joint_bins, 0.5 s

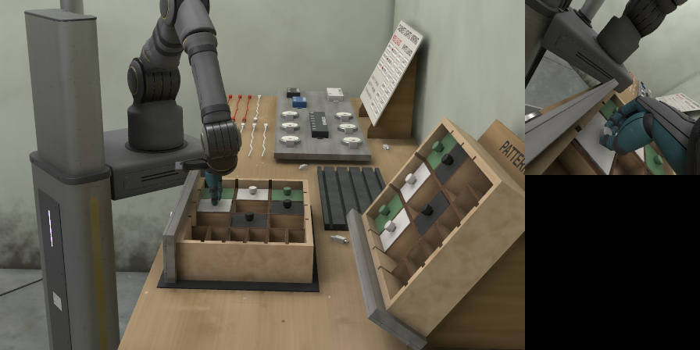R joints 98 39 -6 103 18 85 -168, 37 -278 75, 9 15 -98, 56 81 18, 9, tips 12 28 104, 16 51 105, 4 48 105. Torso joints 579. Base. Camera -740 -1425 593, 59 74 -32, 79 -62 1

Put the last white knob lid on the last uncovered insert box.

124 131 127 124 126 129 136 0 128 128 128 128 129 129 128 128 128 128 128 128 128
